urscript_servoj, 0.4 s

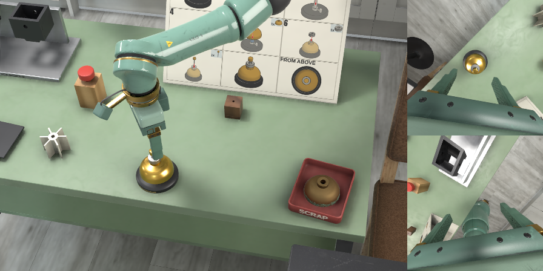R joints 108 25 -114 97 -104 83 -136, 469 -105 254, 0 0 -100, 0 -100 0, 110. L joints 55 41 -42 57 90 -108 -152, 545 438 127, 0 0 -100, -18 -98 0, 80. Torso joints 381. Base. Camera 852 1260 1114, -30 -58 -75, -85 52 -6
servoj([1.8853, 0.4312, -1.9926, 1.6981, -1.8159, 1.4559, -2.3682]) # right
rq_move(0) # right
servoj([0.9674, 0.7161, -0.7390, 0.9903, 1.5725, -1.8784, -2.6563]) # left
rq_move(71) # left
set_torso([0.381])
set_base([0.000, 0.000, 0.0000])

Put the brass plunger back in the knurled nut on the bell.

servoj([1.0223, 0.7601, -0.7312, 1.0779, 1.6861, -2.0357, -2.5390]) # left
set_base([0.000, 0.000, 0.0002])
